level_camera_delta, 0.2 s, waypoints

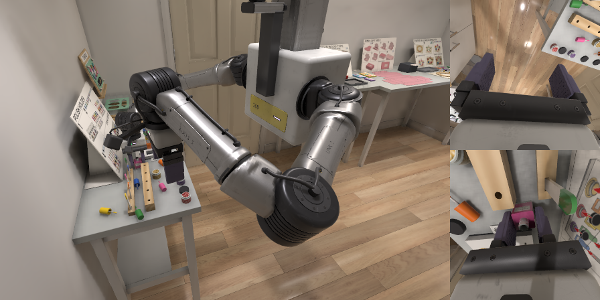R -366 568 817, 5 99 -12, -93 0 -37, 34. L -131 316 442, 0 100 0, -47 0 88, 94. Base. Camera 601, 0 53 85, 100 0 0

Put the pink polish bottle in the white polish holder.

R500500500500500500489 L500500500 B500500500
